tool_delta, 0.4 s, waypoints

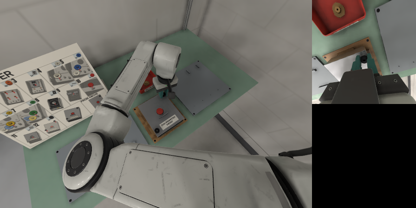R 38 483 290, 0 100 0, 93 0 38, 21. Base. Head -34 64. Camera 541, 0 90 44, 100 0 0

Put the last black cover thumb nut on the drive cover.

R499501500500499557495 B500500500
